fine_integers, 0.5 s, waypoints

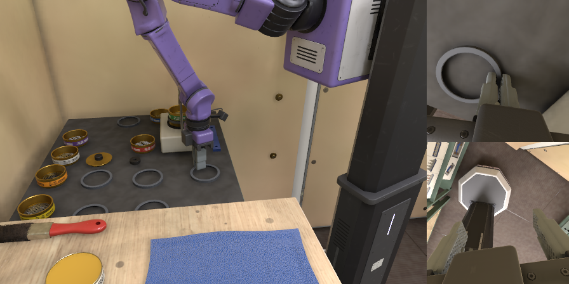R 290 -80 1126, 0 0 -100, 34 -94 0, 94. L 223 365 796, 0 0 -100, 100 -3 0, 8. Base. Camera -528 729 1339, 76 -42 -49, -48 -88 -1
29020,-7975,112627,-30929,-5408,17,9400,22265,36455,79613,22560,21854,-55,754,0,0,0

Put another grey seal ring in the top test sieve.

29029,-8002,112629,-30926,-5406,18,9400,27933,27999,87287,27369,14226,-1507,567,-1,-5,-5
